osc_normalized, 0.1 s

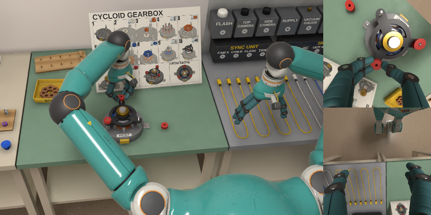R 346 -136 205, 0 0 -100, 0 100 0, 126, tips 0 -75 146, 12 74 147, -12 74 147. L 578 277 101, 1 0 -100, -53 85 0, 15, tips 0 17 145, 12 -15 146, -12 -15 147. Base. Camera -420 301 1081, 68 -12 -72, -13 -99 4

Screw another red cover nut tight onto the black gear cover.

[0.000, 0.000, 0.000, 0.000, 0.000, 0.000, -1.00, 0.000, 0.000, 0.000, 0.000, 0.000, 0.000, 0.000, 0.000, 0.000, 0.000, 0.000, 0.000, 0.000, 0.000, 0.000, 1.00, 0.000, 0.000, 0.000, 0.000, 0.000, 0.000, 0.000, 0.000, 0.000, 0.000, 0.000, 0.000]
